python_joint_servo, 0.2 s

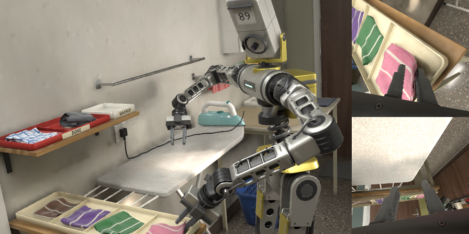R joints 55 86 -75 121 114 -41 -55, 369 -229 993, 24 67 -71, -94 33 0, 40. L joints 40 78 -66 99 103 -26 -115, 470 342 916, 54 -43 -72, -68 27 -68, 20. Torso joints 489. Base. Camera 629 1426 1513, -15 -96 -24, -98 18 -10
right.servo_j([0.965, 1.495, -1.317, 2.112, 1.993, -0.710, -0.959])
right.gripper.move(0.040)
left.servo_j([0.692, 1.364, -1.157, 1.725, 1.804, -0.456, -2.012])
left.gripper.move(0.020)
torso.move(0.489)
base.move(0.000, 0.000, 0.000)

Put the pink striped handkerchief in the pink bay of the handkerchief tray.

right.gripper.move(0.041)
left.gripper.move(0.015)
